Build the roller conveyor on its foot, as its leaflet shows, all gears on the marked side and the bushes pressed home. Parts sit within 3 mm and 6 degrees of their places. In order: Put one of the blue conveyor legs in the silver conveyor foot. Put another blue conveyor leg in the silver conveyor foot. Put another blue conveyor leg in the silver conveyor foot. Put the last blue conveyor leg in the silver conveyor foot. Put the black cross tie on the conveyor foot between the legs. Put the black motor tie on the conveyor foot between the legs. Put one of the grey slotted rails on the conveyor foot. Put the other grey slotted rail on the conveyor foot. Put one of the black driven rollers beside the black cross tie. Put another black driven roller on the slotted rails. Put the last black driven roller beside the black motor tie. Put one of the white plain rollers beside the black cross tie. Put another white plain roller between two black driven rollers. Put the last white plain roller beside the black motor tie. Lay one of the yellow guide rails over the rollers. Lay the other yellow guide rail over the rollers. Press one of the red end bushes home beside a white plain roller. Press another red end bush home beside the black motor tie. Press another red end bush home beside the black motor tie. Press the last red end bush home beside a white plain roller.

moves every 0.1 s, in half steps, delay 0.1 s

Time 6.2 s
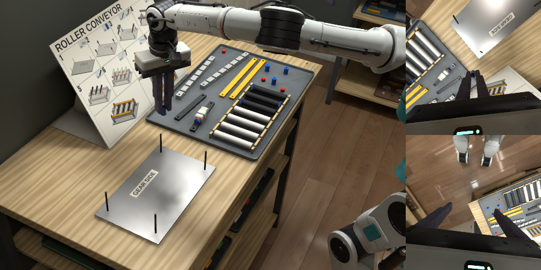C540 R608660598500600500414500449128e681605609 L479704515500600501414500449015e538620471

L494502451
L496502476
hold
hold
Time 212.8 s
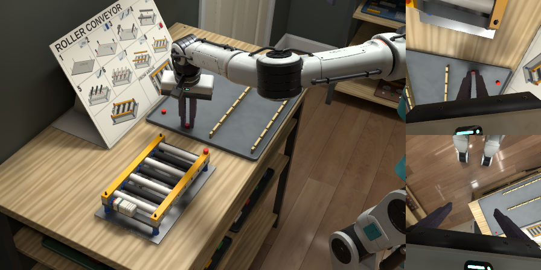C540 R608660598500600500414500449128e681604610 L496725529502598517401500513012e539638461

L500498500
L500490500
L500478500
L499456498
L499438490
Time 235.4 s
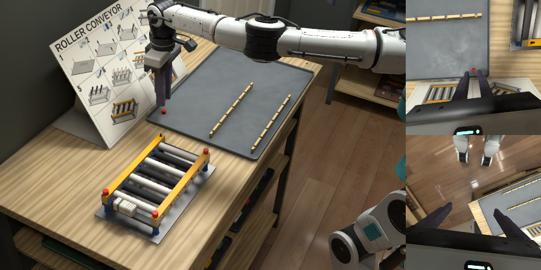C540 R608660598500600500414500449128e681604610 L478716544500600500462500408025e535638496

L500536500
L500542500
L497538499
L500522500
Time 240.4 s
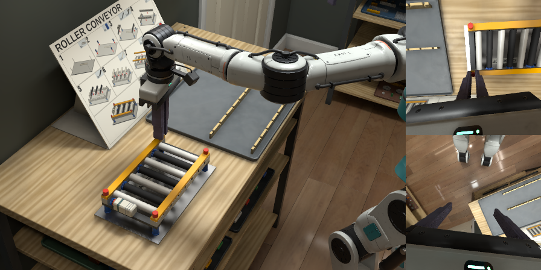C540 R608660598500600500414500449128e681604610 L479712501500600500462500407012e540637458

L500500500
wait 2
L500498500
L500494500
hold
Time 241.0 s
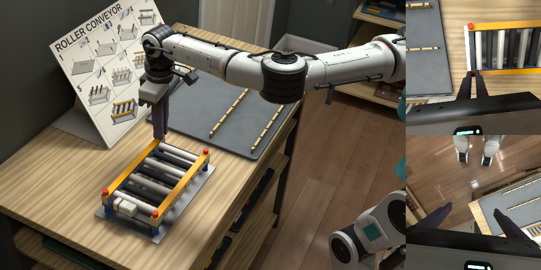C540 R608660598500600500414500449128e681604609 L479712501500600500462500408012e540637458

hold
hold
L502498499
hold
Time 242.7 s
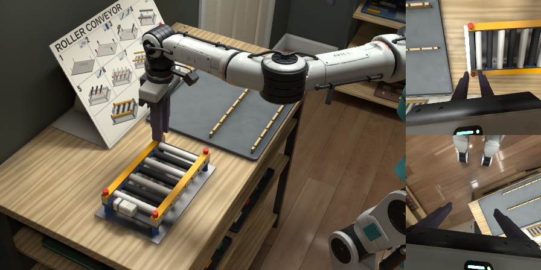C540 R608660598500600500414500449128e681604610 L479712501500600501462500408027e540637458

L500482500
L506468500
L527452504
L549440509
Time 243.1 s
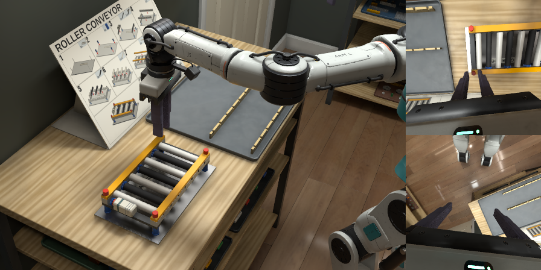C540 R608660598500600500414500449128e681604610 L480707501500600501462500408027e541637457

L570434512
L585434516499500498500
L592436517
L592438517
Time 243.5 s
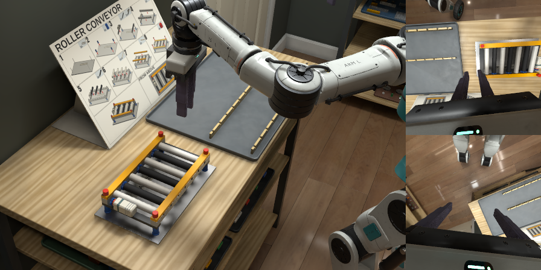C540 R608660598500600500414500449128e681604609 L496692505499600501462500408027e545637449

L585442516
L572452512
L551466508499500496500
L531480504
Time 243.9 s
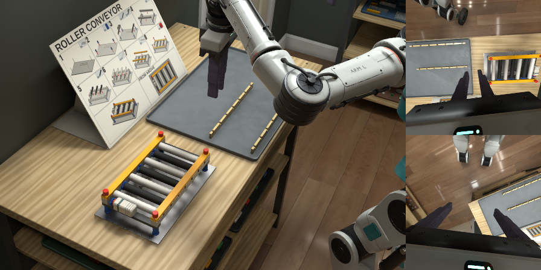C540 R608660598500600500414500449128e681604609 L513680507499600500462500408027e547638445

L514492504
hold
hold
hold
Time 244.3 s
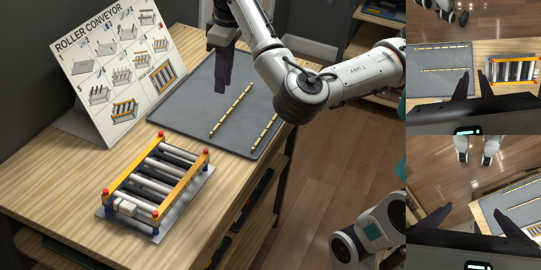C540 R608660598500600500414500449128e681604609 L516678508500600500462500407027e547638445

hold
hold
hold
hold
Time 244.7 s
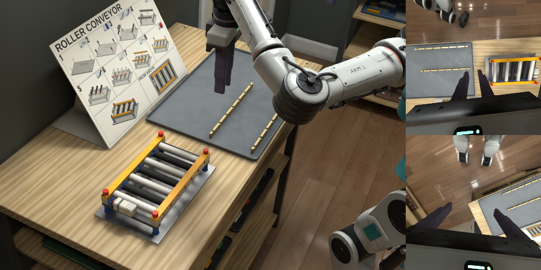C540 R608660598500600500414500449128e681604609 L516679508500600500462500408027e547638445

hold
hold
hold
hold
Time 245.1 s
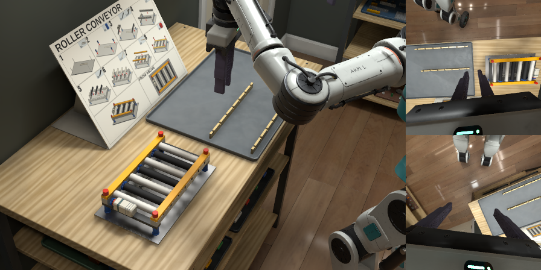C540 R608660598500600500414500449128e681604610 L516679508500600500462500408027e547638445

done
